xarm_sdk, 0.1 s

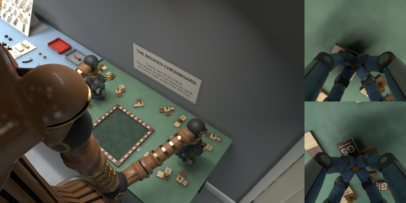R 537 -406 55, 0 1 -100, -78 -63 -1, 7, tips 0 -13 178, 14 0 178, 0 14 178, -13 0 178. L 541 279 28, 0 0 -100, 12 -99 0, 7, tips 0 13 178, 13 0 179, 0 -14 179, -13 0 179. Base. Camera -51 -607 1202, 51 39 -77, 63 -77 3
right.set_servo_cartesian([536.9, -405.6, 55.5, -179.6, 0.1, -51.1])
right.set_gripper_position(32)
right.move_thumb(0.0, -13.1, 177.8)
right.move_index(13.7, -0.1, 177.8)
right.move_middle(0.0, 13.9, 177.7)
right.move_ring(-13.2, -0.2, 177.8)
left.set_servo_cartesian([541.4, 279.3, 27.9, -179.9, 0.0, 6.7])
left.set_gripper_position(32)
left.move_thumb(0.0, 12.9, 178.5)
left.move_index(13.4, 0.3, 178.7)
left.move_middle(-0.2, -14.0, 178.6)
left.move_ring(-13.3, 0.2, 178.6)
base.move(0.0, 0.0, 0.0)

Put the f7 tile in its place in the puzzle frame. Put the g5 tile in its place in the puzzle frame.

right.set_servo_cartesian([530.5, -373.9, 69.6, -179.6, 0.1, -35.6])
right.set_gripper_position(0)
right.move_thumb(0.0, -3.0, 172.1)
right.move_index(-2.7, -0.3, 168.2)
right.move_middle(0.0, -1.6, 168.1)
right.move_ring(2.4, -0.2, 168.4)
left.set_servo_cartesian([541.6, 279.1, 26.8, -180.0, -0.1, 6.7])
left.set_gripper_position(0)
left.move_thumb(0.0, 1.0, 172.1)
left.move_index(-3.7, 0.3, 168.4)
left.move_middle(0.7, 3.0, 168.6)
left.move_ring(4.0, 0.3, 168.3)
base.move(0.1, 0.2, 0.0)
